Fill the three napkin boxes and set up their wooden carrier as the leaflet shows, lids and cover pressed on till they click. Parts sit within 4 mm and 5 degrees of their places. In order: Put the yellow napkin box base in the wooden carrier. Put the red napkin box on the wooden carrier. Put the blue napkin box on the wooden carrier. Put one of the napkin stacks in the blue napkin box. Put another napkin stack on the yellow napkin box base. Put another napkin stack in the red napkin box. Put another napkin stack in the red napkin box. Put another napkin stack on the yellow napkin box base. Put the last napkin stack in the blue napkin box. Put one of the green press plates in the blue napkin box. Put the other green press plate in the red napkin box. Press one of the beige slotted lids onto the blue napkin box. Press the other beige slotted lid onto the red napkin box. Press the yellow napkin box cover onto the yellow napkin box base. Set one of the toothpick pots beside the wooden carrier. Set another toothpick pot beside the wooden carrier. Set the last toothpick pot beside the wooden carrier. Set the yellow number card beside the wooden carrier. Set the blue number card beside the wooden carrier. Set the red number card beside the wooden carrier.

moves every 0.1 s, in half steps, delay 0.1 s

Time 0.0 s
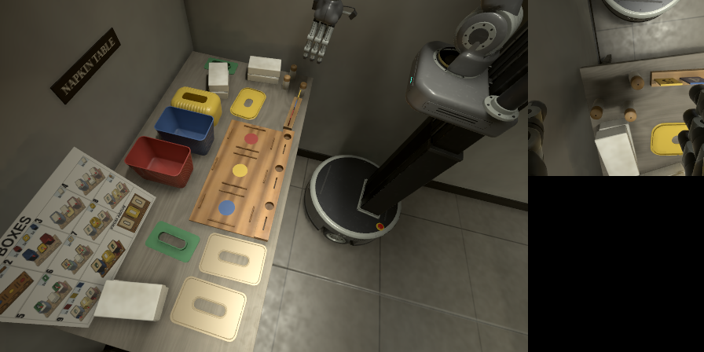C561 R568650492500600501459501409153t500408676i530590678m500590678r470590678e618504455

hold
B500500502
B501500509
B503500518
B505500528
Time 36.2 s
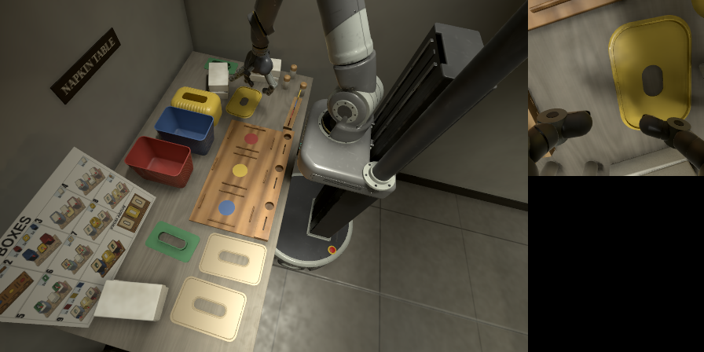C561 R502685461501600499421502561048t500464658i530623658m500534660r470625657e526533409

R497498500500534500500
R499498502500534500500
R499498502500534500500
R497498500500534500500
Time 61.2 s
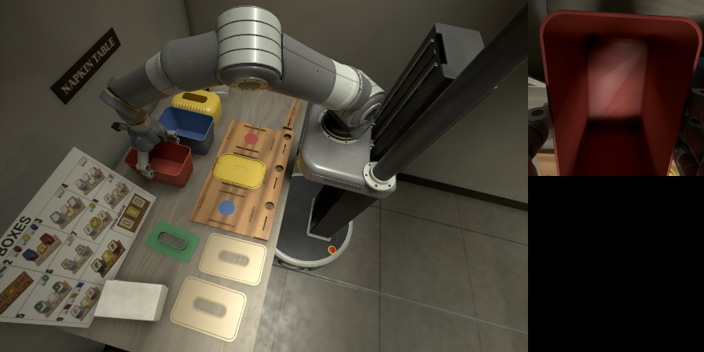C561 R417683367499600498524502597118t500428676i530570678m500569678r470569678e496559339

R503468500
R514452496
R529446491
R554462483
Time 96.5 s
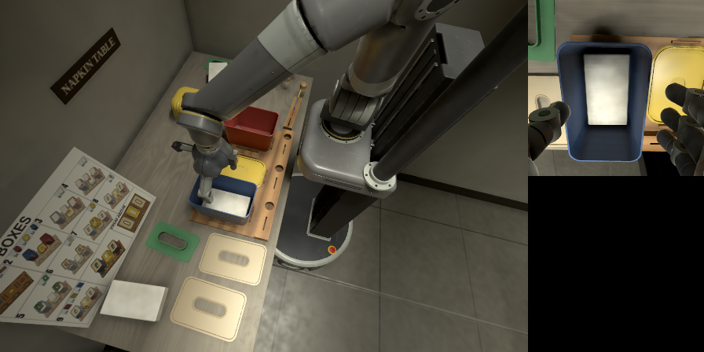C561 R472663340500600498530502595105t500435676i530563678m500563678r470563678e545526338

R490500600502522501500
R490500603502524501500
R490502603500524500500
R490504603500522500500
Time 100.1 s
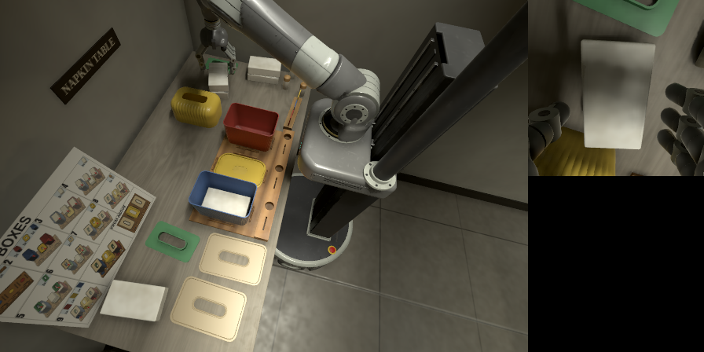C561 R458681491499600500600501510105t500435676i530563678m500563678r470563678e486571404

R501530498
R501532498
R498528499
R498520499
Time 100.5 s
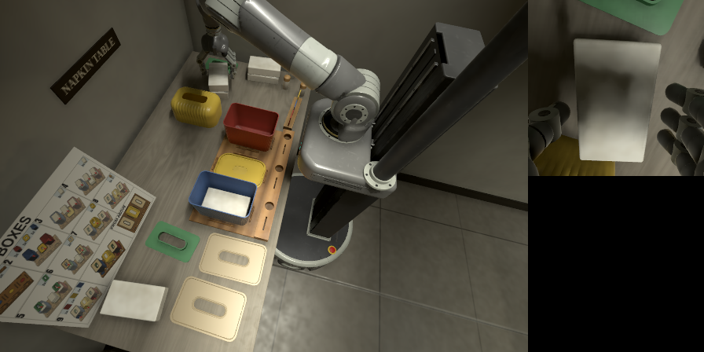C561 R459688491499600500600501509105t500435676i530563678m500563678r470563678e485574405

R501512498
hold
R500502500
hold
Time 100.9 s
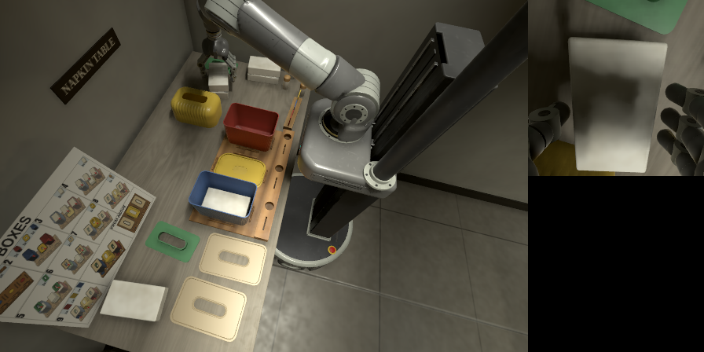C561 R459691491499600500600501510105t500435676i530563678m500563678r470563678e484576406

hold
Rt500504500i500496500m500497500r500496500
Rt500505500m500496500r500495500
Ri500496500m500496500r500495500
Ri500495500m500496500r500495500
Rt500502500m500496500r500495500
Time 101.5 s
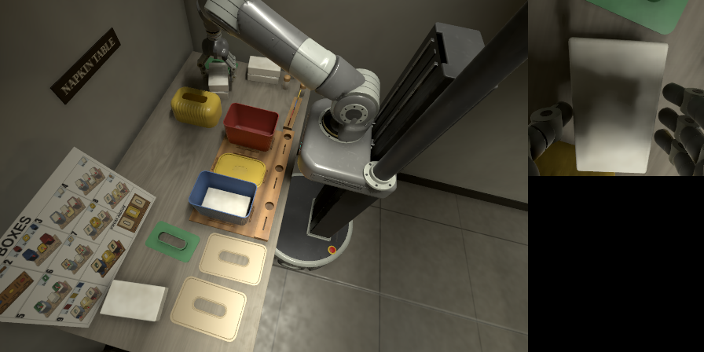C561 R459691491499600500600501510097t500439676i530559678m500559678r470558678e484576406

Rt500502500i500495500m500496500r500495500
Rt500503500i500495500m500495500r500495500
Rt500503500i500495500m500495500r500495500
Rt500504500i500495500m500495500r500495500
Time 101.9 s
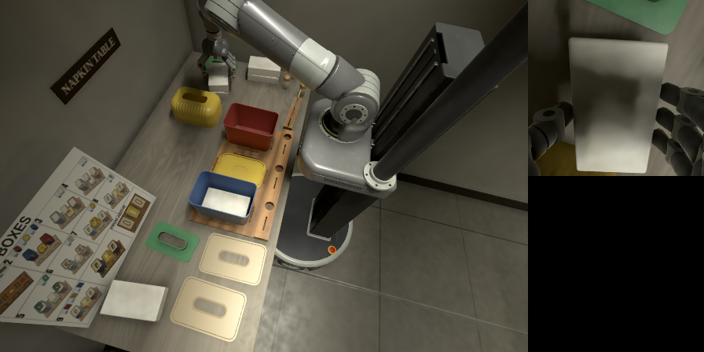C561 R459691491499600500600501509090t500441676i530553678m500554678r470553678e484576406

Rt500499500i500495500m500495500r500500501
Ri500501500m500495500r500501500
Rt500504500i500499500m500499500r500498500
Rt500509500i500498500m500499500r500495500
Rt500513500i500495500m500497500r500494500
Rt500511500
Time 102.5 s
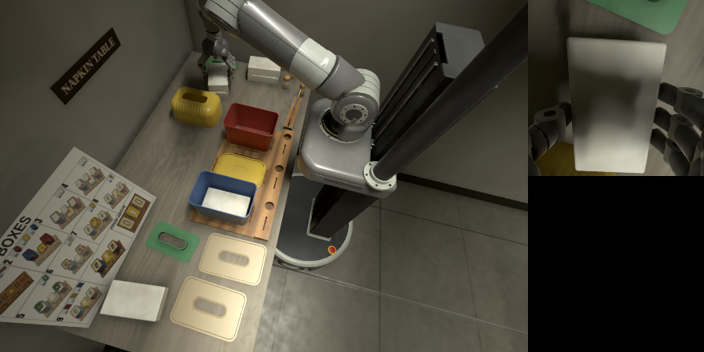C561 R459691491499600500600501510086t500442676i530551678m500551678r470551678e484576406

Ri500494499m500494499r500494499
hold
R500496500
R500482500t500511500m500495500
R500466500
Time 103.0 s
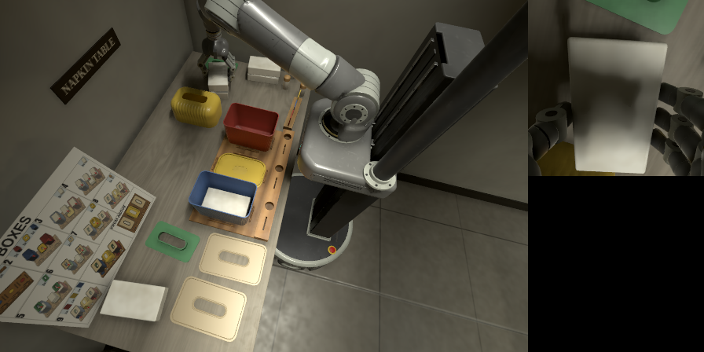C561 R459690491499600500600501509086t500442676i530551678m500551678r470551678e484575406

R500446500
R501428498
R502414494
R505406485500496500500
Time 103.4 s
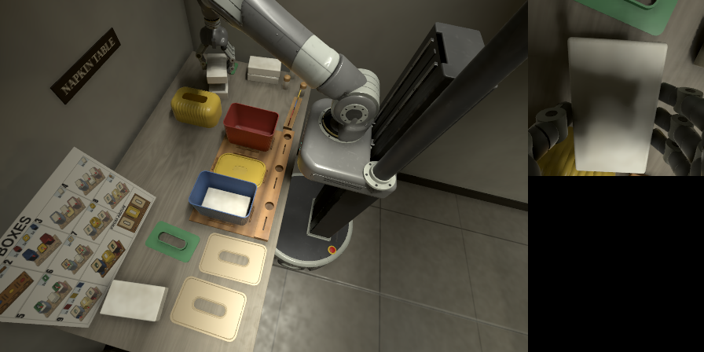C561 R459675490498600500600502510086t500442676i530551678m500551678r470551678e487567403

R509414463500490500500
R514430438498482499500
R518454418498476499500
R523480406498474499500e530446428
